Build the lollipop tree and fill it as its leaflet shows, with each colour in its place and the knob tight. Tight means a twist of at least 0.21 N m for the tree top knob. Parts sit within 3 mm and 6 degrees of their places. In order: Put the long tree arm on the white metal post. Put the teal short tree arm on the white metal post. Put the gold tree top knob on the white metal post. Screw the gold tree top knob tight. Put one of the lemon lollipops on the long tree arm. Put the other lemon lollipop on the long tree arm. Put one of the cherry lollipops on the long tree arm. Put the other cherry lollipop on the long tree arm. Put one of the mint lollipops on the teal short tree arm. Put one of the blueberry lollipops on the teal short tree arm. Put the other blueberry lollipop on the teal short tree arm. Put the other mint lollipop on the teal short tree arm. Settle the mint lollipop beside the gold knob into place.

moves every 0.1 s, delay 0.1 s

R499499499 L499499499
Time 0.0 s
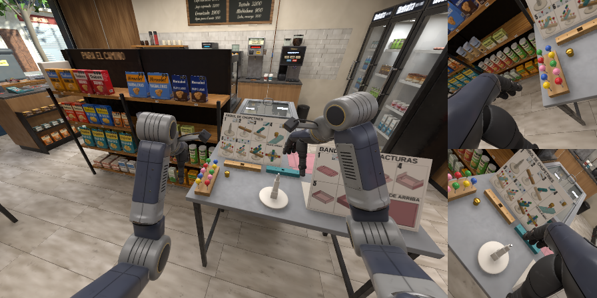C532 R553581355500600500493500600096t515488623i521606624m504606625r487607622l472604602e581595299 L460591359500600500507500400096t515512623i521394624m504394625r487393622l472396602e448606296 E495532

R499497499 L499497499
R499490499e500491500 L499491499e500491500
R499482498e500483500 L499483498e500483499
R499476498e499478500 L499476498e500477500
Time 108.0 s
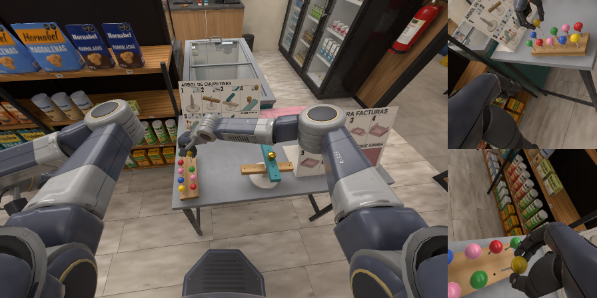C552 R458639352500600501419499558024t515527624i524566626m506566625r490541563l479540556e552566313 L385625305500600499444499417096t515512623i521394624m504394625r487393622l472396602e434565315 E500552

R501481499
R501490498
hold
R501499499
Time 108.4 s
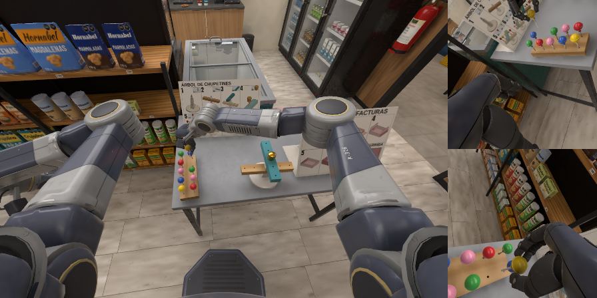C552 R458633352500600500419500558024t515527624i524566626m506566625r490541563l479540556e553563313 L385625305500600499444499417096t515512623i521394624m504394625r487393622l472396602e434565315 E500552

hold
R503499498
R510499497e506497500
R520500496e515497499
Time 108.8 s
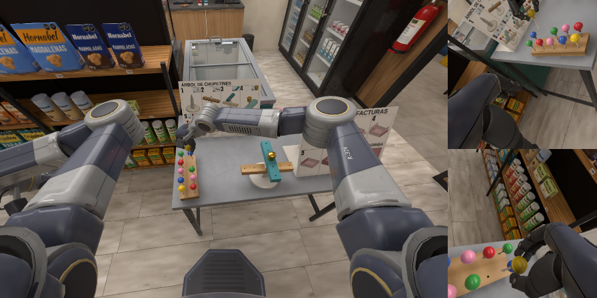C552 R459633352500600500419500558024t515527624i524566626m506566625r490541563l479540556e554563313 L385625305500600499444499417096t515512623i521394624m504394625r487393622l472396602e434565315 E500552

R532500494e529497496
R541499493499501500500e537498493
R547499492e541497490
R551499491e544496486
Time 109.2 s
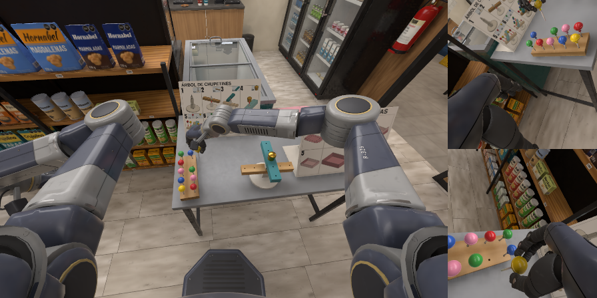C552 R471633350500600500419500559024t515527624i524566626m506566625r490541563l479540556e565562311 L385625305500600499444499417096t515512623i521394624m504394625r487393622l472396602e434565315 E500552

R552498491e543496483
R551496491e543497479
R551497490t501503499m500498499e540497477
R551498490e539497474
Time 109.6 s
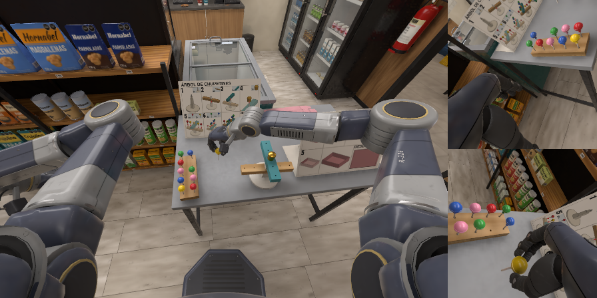C552 R495632346500600500419500559024t515527624i524566626m506566625r490541563l479540556e589559300 L385625305500600499444499417096t515512623i521394624m504394625r487393622l472396602e434565315 E500552

R551498491499500499500
R549498491
R545499492e529501471
R540500493e523502473
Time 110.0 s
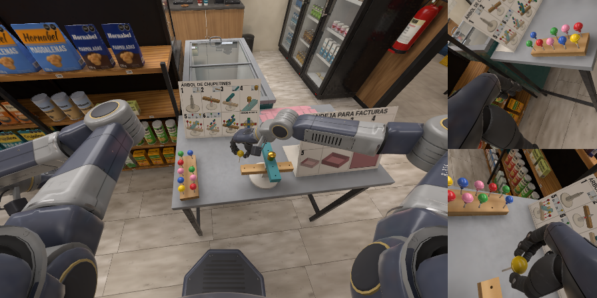C552 R514631343500600500419501559023t516528624i524566626m506566625r490541563l479540556e601559290 L385625305500600499444499417096t515512623i521394624m504394625r487393622l472396602e434565315 E500552

R530504494e516503480
R519507496e509506488 Le501500500
R509506498
hold
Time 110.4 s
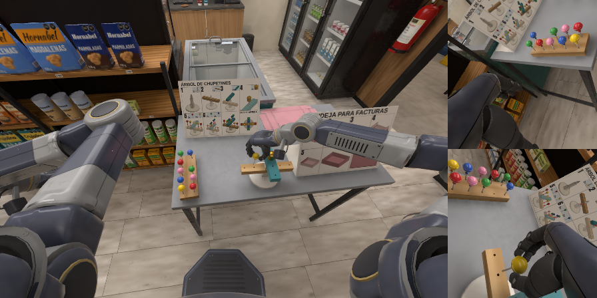C552 R528632340500600499419501559023t516528624i524566626m506566625r490541563l479540556e608559280 L385624305500600499444499417096t515512623i521394624m504394625r487393622l472396602e433565315 E500552

R500500499500500499500
hold
hold
hold
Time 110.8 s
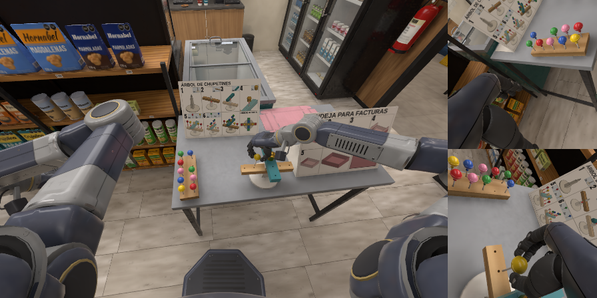C552 R529634340501600499419501559023t516528624i524566626m506566625r490541563l479540556e609560280 L385625305500600499444499417096t515512623i521394624m504394625r487393622l472396602e434565315 E500552

hold
R499499499
R499500499
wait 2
R500499499
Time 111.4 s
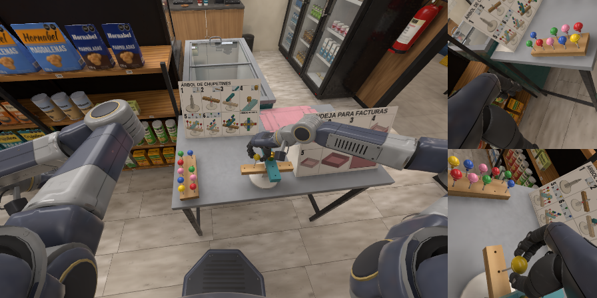C552 R528634340501600499419501559023t516528624i524566626m506566625r490541563l479540556e609560280 L385624305500600499444499417096t515512623i521394624m504394625r487393622l472396602e434565315 E500552

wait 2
R500499498499500500500t499503500i499498499m500499500
R500500497
R500500497499500500500
R500501497498500500500
R500501499
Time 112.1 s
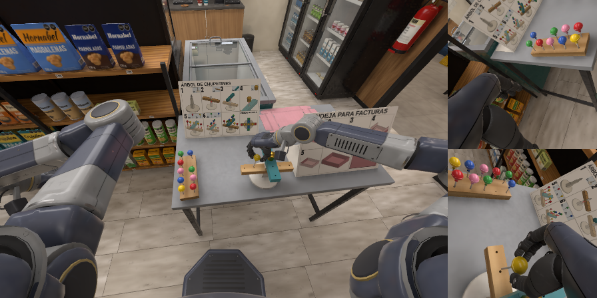C552 R528634339501600498419502559023t515527625i523566625m506566625r490541563l479540556e609560280 L385624305500600499444499417096t515512623i521394624m504394625r487393622l472396602e434565315 E500552

R500501499
hold
R500500498
hold
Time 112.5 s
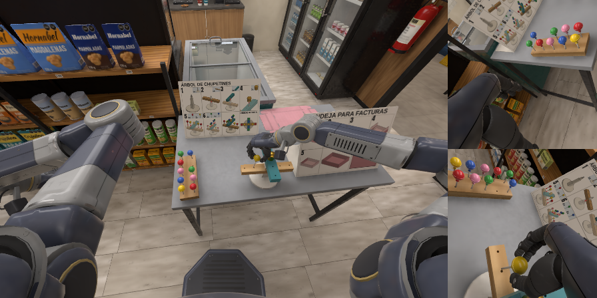C552 R528634339501600496419503559023t515528625i523566625m506566625r490541563l479540556e608561281 L385624305500600499444499417096t515512623i521394624m504394625r487393622l472396602e434565315 E500552

hold
R502500499
R503500499
R502499499
hold
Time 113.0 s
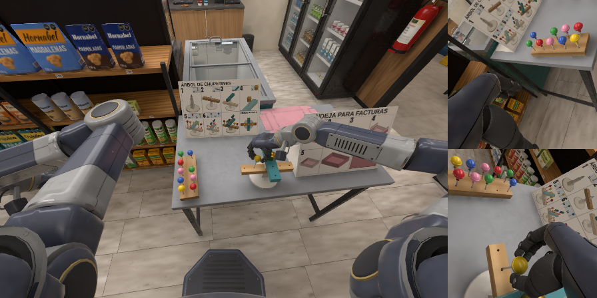C552 R529635339501600496419503559023t515528625i523566625m506566625r490541563l479540556e609561280 L385624305500600499444499417096t515512623i521394624m504394625r487393622l472396602e434565315 E500552

R500499499
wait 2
R501501500
R501503500
R500504501
R500504502
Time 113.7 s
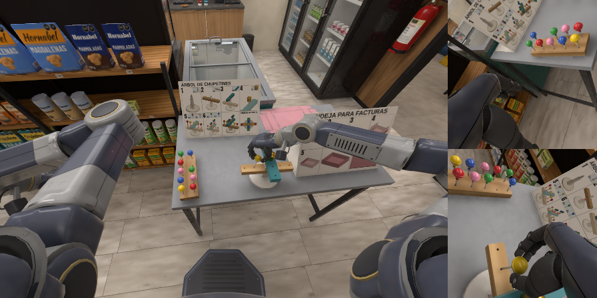C552 R529635340501600496419503559023t515528625i523566625m506566625r490541563l479540556e609561280 L385624305500600499444499417096t515512623i521394624m504394625r487393622l472396602e434565315 E500552

R500502501
hold
Rt501504499i500499500
hold
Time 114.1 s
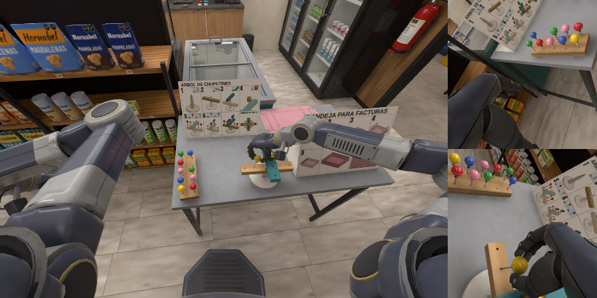C552 R529636340501600496419503559023t515528625i523566625m506566625r490541563l479540556e608562280 L385624305500600499444499417096t515512623i521394624m504394625r487393622l472396602e434565315 E500552

R500500499
R500501499
hold
R500500498
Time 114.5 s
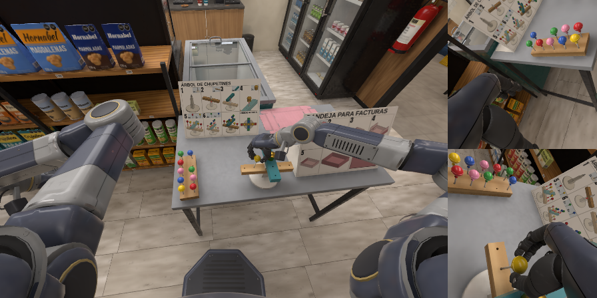C552 R529637340501600496419503559023t515528624i523566625m506566625r490541563l479540556e608563281 L385624305500600499444499417096t515512623i521394624m504394625r487393622l472396602e434565315 E500552

R500500498
hold
hold
hold
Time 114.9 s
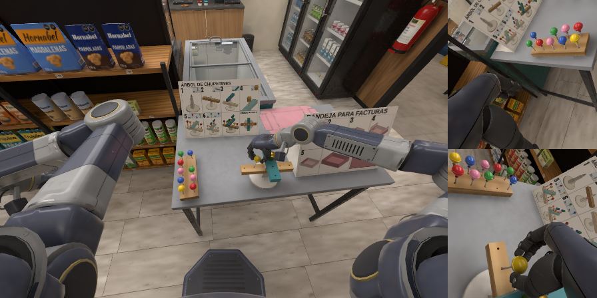C552 R529637340501600496419503559023t515528624i523566625m506566625r490541563l479540556e608563280 L385624305500600499444499417096t515512623i521394624m504394625r487393622l472396602e434565315 E500552

hold
R500501499
R500502499
R499504498
R498505498
R498507498
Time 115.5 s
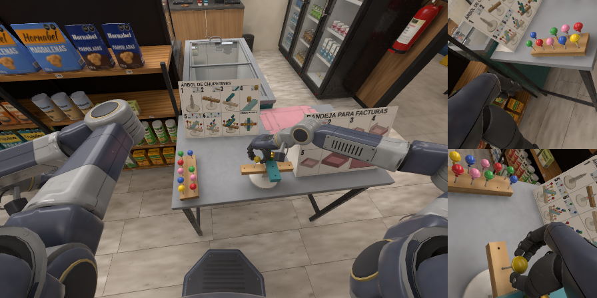C552 R529638340501600496419503559023t515528624i523566625m506566625r490541563l479540556e608563281 L385624305500600499444499417096t515512623i521394624m504394625r487393622l472396602e434565315 E500552

R498507498
R498505499
R499502501
hold
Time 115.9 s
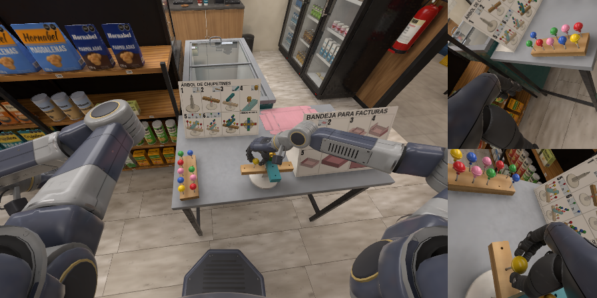C552 R528641340501600496419503559023t515528624i523566625m506566625r490541563l479540556e607565281 L385624305500600499444499417096t515512623i521394624m504394625r487393622l472396602e434565315 E500552

hold
R500500499
hold
Rt500502500m500499500
Rt500501500i500499500
Rt500499500i500501500m500501500
Rt500498500i500503500m500502500
Rt500497500i500504500m500504500
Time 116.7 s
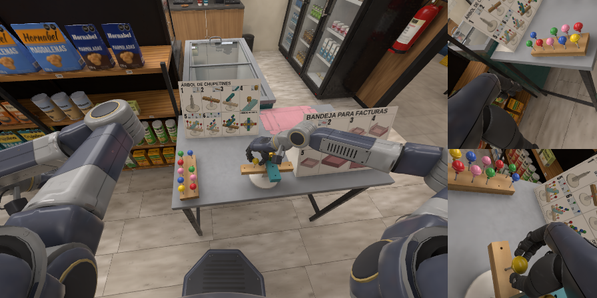C552 R528641340501600496419503559024t515527625i523567626m506566625r490541563l479540556e607565282 L385624305500600499444499417096t515512623i521394624m504394625r487393622l472396602e434565315 E500552

Rt500495500i500504500m500505500
Ri500503500r500500502l500500501
Rl500500502
Rl500499502
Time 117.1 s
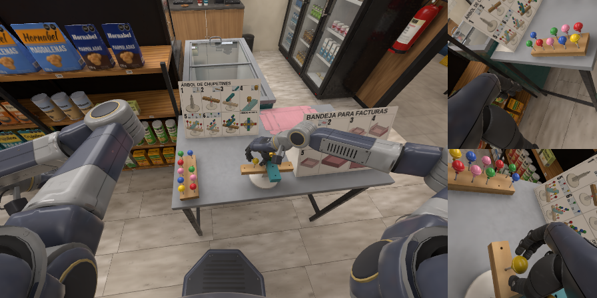C552 R528641340501600496419503559034t515522625i523571625m506572625r490541564l479540557e607565281 L385624305500600499444499417096t515512623i521394624m504394625r487393622l472396602e434565315 E500552

Rr500500502
R500498499r500499501l500500501
R500490499r500499501l500500501e500493501
R500481499e501487500
R500472499e502483499
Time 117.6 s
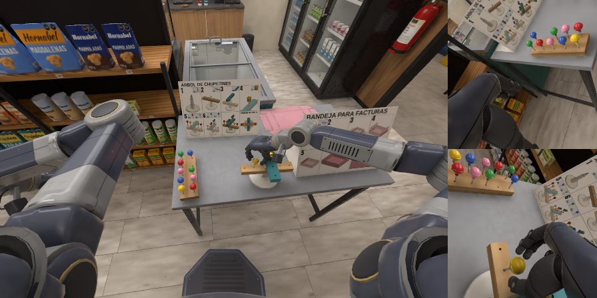C552 R528639340501600496419503559035t515522624i523572625m506572625r490540566l478539559e607564281 L385625305500600499444499417096t515512623i521394624m504394625r487393622l472396602e434565315 E500552

R499467499
R495469497
R488475495
R473491491e487488516
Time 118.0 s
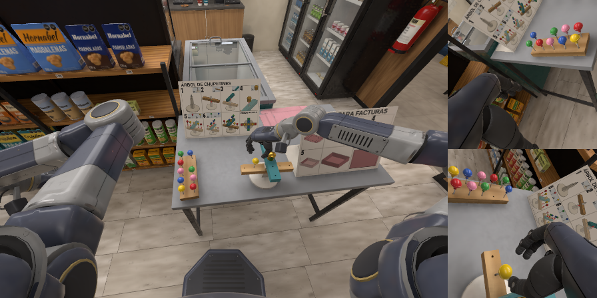C552 R526626340501600496419503559035t515522624i523572625m506572625r490540566l478539559e608557281 L385624305500600499444499417096t515512623i521394624m504394625r487393622l472396602e434565315 E500552

R459506488501500500500e479492526 Le500499500
R454513485e473498530
R453514484e472504529
R454514484501500501500e469509528
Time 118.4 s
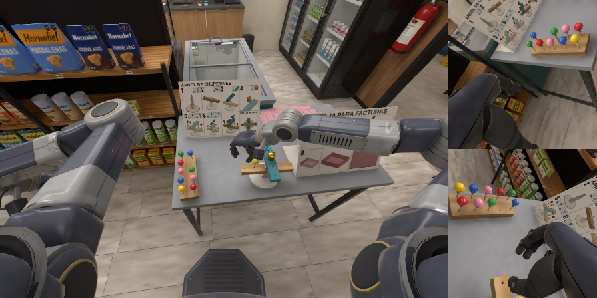C552 R509628335501600497419503559035t515522624i523572625m506572625r490540566l478539559e601553290 L385625305500600499444499417096t515512623i521394624m504394625r487393622l472396602e434565315 E500552

R454513484e467512527
R454512483e465515526
R454513482501499500500e463519523 Le501500500
R453513482e460523520
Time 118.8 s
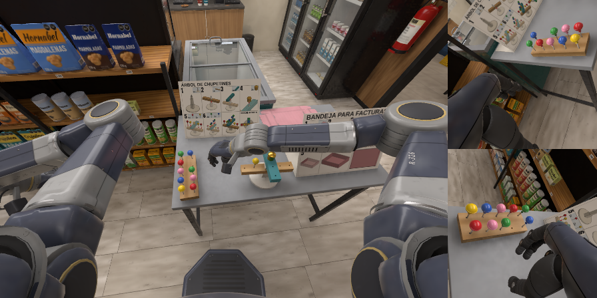C552 R489634329501600498419502559035t515522624i523572625m506572625r490540566l478539559e587558302 L385624305500600499444499417096t515512623i521394624m504394625r487393622l472396602e434565315 E500552

R452512484501500501500e457522517
R452513484e453518515
R453513485
R456513485501500500500
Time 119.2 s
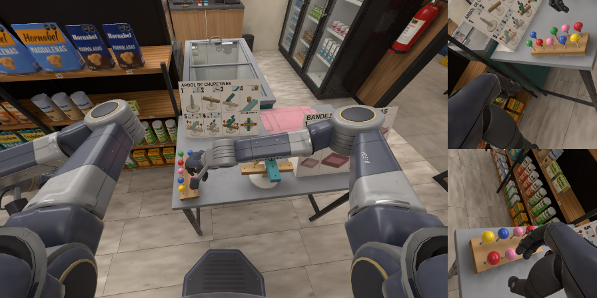C552 R468640322501600498419502558035t515522624i523572625m506572625r490540566l478539559e568566310 L385625305500600499444499417096t515512623i521394624m504394625r487393622l472396602e434565315 E500552

R461511486502500501500
R472511489
R483510493e480508499
R493506496
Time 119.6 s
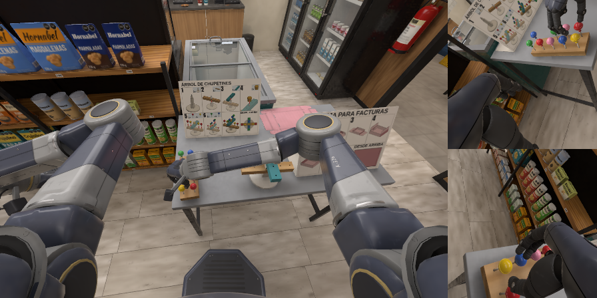C552 R453645318500600500419500558035t515522624i523572625m506572625r490540566l478539559e551574312 L385624305500600499444499417096t515512623i521394624m504394625r487393622l472396602e434565315 E500552

hold
hold
hold
hold
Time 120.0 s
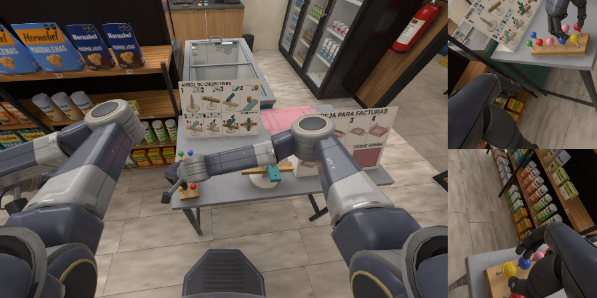C552 R451647317500600500419500558035t515522624i523572625m506572625r490540566l478539559e549575312 L385625305500600499444499417096t515512623i521394624m504394625r487393622l472396602e434565315 E500552

hold
hold
R502499500
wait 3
R501505498
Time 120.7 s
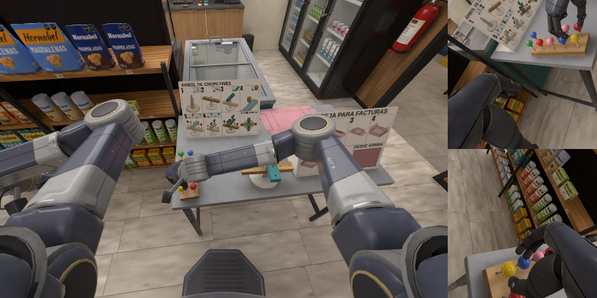C552 R451647318500600500419500558035t515522624i523572625m506572625r490540566l478539559e549575312 L385625305500600499444499417096t515512623i521394624m504394625r487393622l472396602e434565315 E500552

R501511498
R501515498
R501515499
R501514499
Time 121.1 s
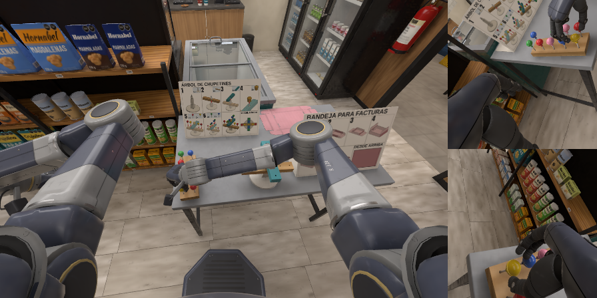C552 R451652317500600500419500558035t515522624i523572625m506572625r490540566l478539559e549578311 L385625305500600499444499417096t515512623i521394624m504394625r487393622l472396602e434565315 E500552

R502512500e497504499
R501507499e498501500
R501502499
hold
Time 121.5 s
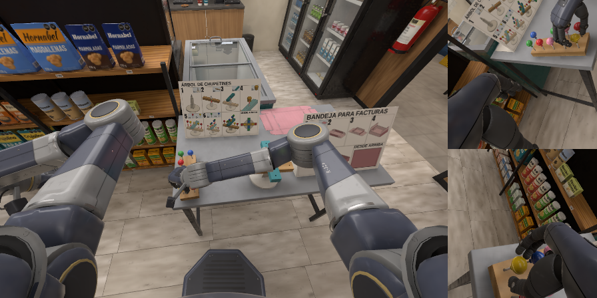C552 R451656317500600500419500558035t515522624i523572625m506572625r490540566l478539559e548580311 L385625305500600499444499417096t515512623i521394624m504394625r487393622l472396602e434565315 E500552

hold
Rt500505500i500495500m500495500
hold
Rt500505500i500495500m500495500
Ri500498500m500499500
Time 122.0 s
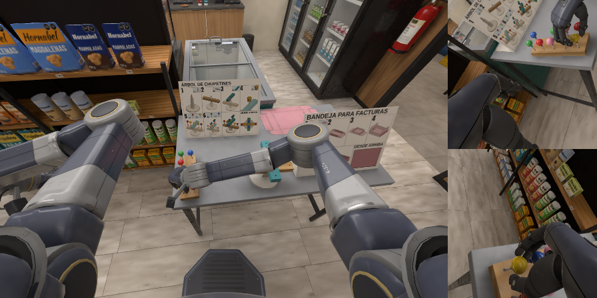C552 R452656318500600500419500558026t515526624i523568626m506568625r490540566l478539559e548580311 L385624305500600499444499417096t515512623i521394624m504394625r487393622l472396602e434565315 E500552

Rt500503499i500498499m500499499r500500498l501500499
Rt500503499m500498499l501500498
Rm500498500r500501498
Ri500498500r500501498
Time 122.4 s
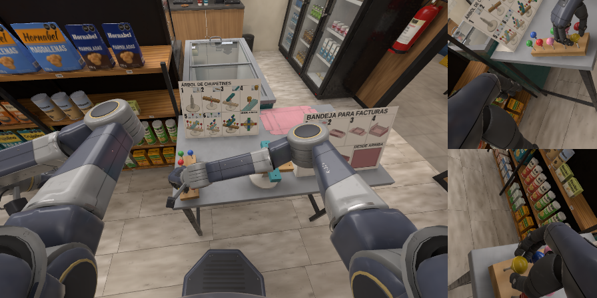C552 R452656318500600500419500558024t515528624i524566625m506566625r490540564l479539558e548580311 L385624305500600499444499417096t515512623i521394624m504394625r487393622l472396602e434565315 E500552

Rl500500499
hold
R501499498
R500500497
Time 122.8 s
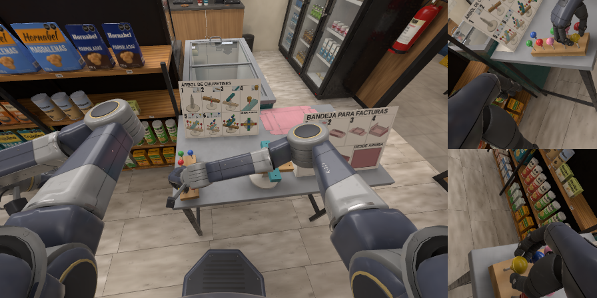C552 R452656318500600500419500558023t515527624i524566625m506566625r491541563l479539557e548580311 L385625305500600499444499417096t515512623i521394624m504394625r487393622l472396602e434565315 E500552

R500500497
R501499497
R501497498
R501494499
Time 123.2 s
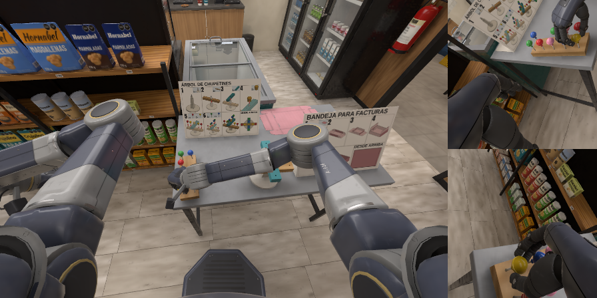C552 R451656317500600500419500558023t515527624i524566625m506566625r491541563l479539557e548580311 L385625305500600499444499417096t515512623i521394624m504394625r487393622l472396602e434565315 E500552

R501490499
R502487498
R502481499
R502473500
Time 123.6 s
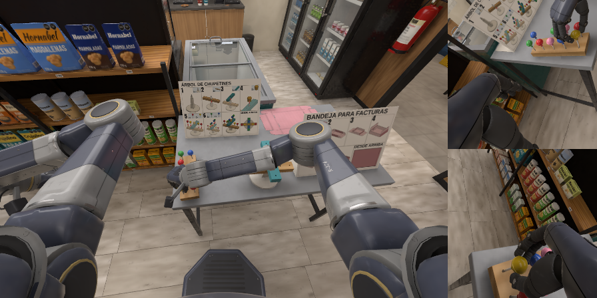C552 R452651316500600500419500558023t515527624i524566625m506566625r491541563l479539557e549579311 L385625305500600499444499417096t515512623i521394624m504394625r487393622l472396602e434565315 E500552

R501468499e503477505
R501467499
R500470499
R501478499
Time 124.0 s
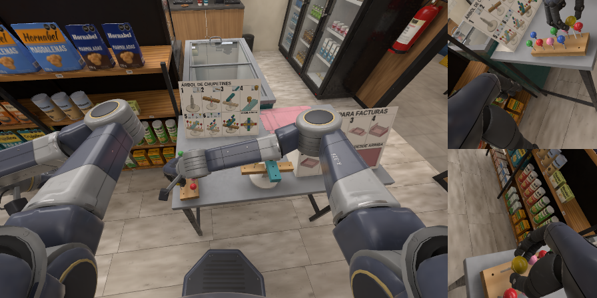C552 R452638317500600500419500558023t515527624i524566625m506566625r491541563l479539557e550570313 L385625305500600499444499417096t515512623i521394624m504394625r487393622l472396602e434565315 E500552

R501486499
hold
hold
hold
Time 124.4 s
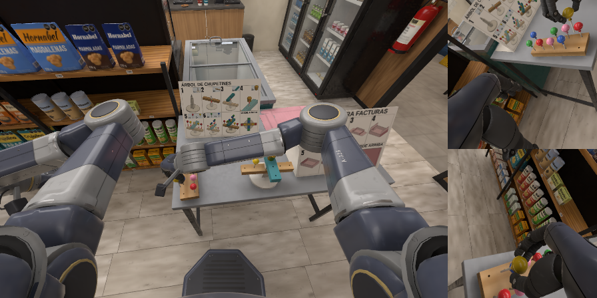C552 R452633317500600500419500558023t515527624i524566625m506566625r491541563l479539557e551567313 L385625305500600499444499417096t515512623i521394624m504394625r487393622l472396602e434565315 E500552

hold
R509496501500502500500
R519493503500504500500
R530490506501506500500e525492498
R538488508501507500500e533490496
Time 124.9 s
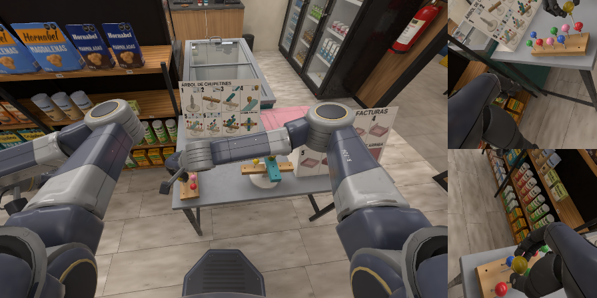C552 R457631318500600500421500561023t515527624i524566625m506566625r491541563l479539557e554567313 L385625305500600499444499417096t515512623i521394624m504394625r487393622l472396602e434565315 E500552

R545487510500508500500e541488493
R548486511500509500500e543488489 Le500499500
R549485512500510499500e543488486
R547486511501510499500e540488484
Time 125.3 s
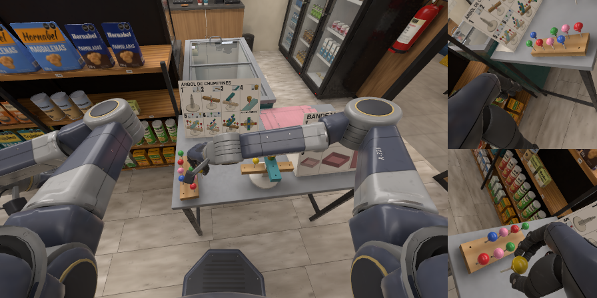C552 R476625323500600501430499571023t515527624i524566625m506566625r491541563l479539557e571562310 L385624305500600499444499417096t515512623i521394624m504394625r487393622l472396602e434565315 E500552

R548487511501509499500e540489480 Le501502500
R549485511500509500500e542487475
R549485511500510500500e539487473 Le500498500
R548485510500510499500e535487472
